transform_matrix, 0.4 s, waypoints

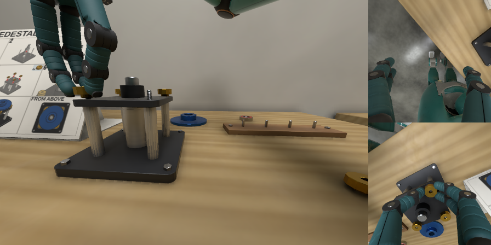R 368 -70 110, 0 0 -100, 93 36 0, 17, tips 0 -17 146, 12 16 147, -12 17 147. L 331 149 178, 0 0 -100, 0 -100 0, 126, tips 0 75 145, 12 -74 147, -12 -74 147. Base. Camera 170 -60 101, 74 -62 -26, -65 -76 0
right matrix: -0.362 0.932 0.000 0.368 0.932 0.362 0.000 -0.070 0.001 0.000 -1.000 0.110; gripper: 0.017; thumb: 0.000 -0.017 0.146; index: 0.012 0.016 0.147; middle: -0.012 0.017 0.147
left matrix: 1.000 0.000 -0.001 0.331 0.000 -1.000 0.000 0.149 -0.001 0.000 -1.000 0.178; gripper: 0.126; thumb: 0.000 0.075 0.145; index: 0.012 -0.074 0.147; middle: -0.012 -0.074 0.147
base: 0.000 0.000 0.000

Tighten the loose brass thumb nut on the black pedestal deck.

right matrix: 0.556 0.831 0.001 0.368 0.831 -0.556 0.000 -0.069 0.000 0.001 -1.000 0.110; gripper: 0.001; thumb: 0.000 -0.004 0.141; index: 0.012 0.007 0.144; middle: -0.012 0.007 0.144
left matrix: 1.000 0.000 0.000 0.330 0.000 -1.000 0.000 0.150 0.000 0.000 -1.000 0.179
